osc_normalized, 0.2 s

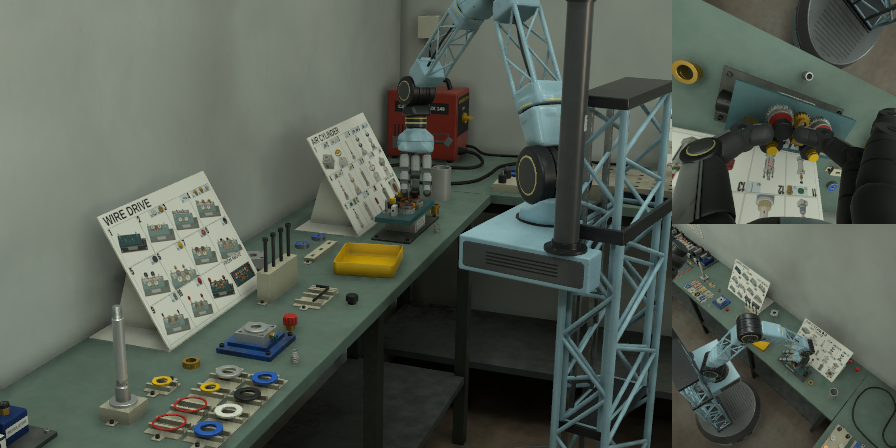R 563 -234 104, -8 14 -99, -51 84 16, 23, tips 0 -25 158, 30 121 160, 0 21 160, -30 125 157. Base. Camera -812 2098 809, 55 -78 -28, -82 -57 -1

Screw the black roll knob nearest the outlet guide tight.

[-0.001, 0.003, 0.001, 0.002, 0.004, 0.008, 0.78, 0.000, -0.005, -0.003, 0.000, 0.000, 0.000, 0.000, -0.020, 0.000, 0.000, 0.000, 0.000, 0.000, 0.000, 0.000]
